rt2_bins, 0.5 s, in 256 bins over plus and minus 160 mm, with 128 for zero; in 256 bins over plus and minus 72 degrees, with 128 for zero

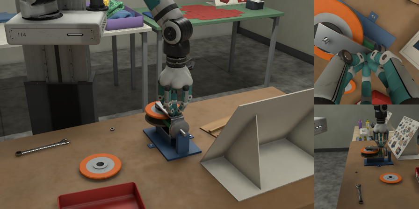R 407 469 130, 1 0 -100, 100 1 1, 7, tips 0 -14 147, 12 -4 146, 6 8 147, -7 9 146, -13 -4 147. Camera 1439 381 664, -89 3 -45, 3 100 1

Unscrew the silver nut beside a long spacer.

0 128 128 126 128 128 132 255 128 130 127 125 129 126 127 126 127 129 127 127 130 129 127
